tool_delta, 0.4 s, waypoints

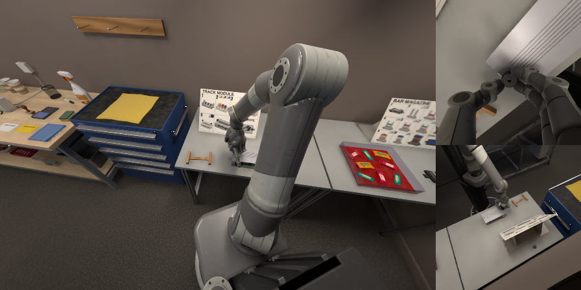R 94 700 524, 0 100 -1, 52 -1 -85, 16, tips 0 -20 175, 30 13 176, 0 20 177, -30 95 177. Base. Camera 788, 0 78 63, 100 0 0

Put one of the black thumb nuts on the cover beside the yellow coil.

R502495501501500545485t500518492i500491497m500481493r500500500 B500500500
